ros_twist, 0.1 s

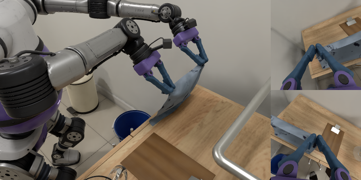R 616 -244 994, 60 -33 -72, -48 -87 0, 0. L 751 -105 996, 49 -66 -57, -81 -58 -2, 1. Camera 519 -758 1429, -1 76 -65, 100 -2 -4

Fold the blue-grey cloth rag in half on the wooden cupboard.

right_twist: {linear: {x: 0.062, y: -0.054, z: -0.090}, angular: {x: 0.00, y: 0.00, z: 0.00}}
right_gripper: {position: 0.000}
left_twist: {linear: {x: 0.051, y: -0.056, z: -0.101}, angular: {x: -0.26, y: -0.28, z: 0.36}}
left_gripper: {position: 0.000}
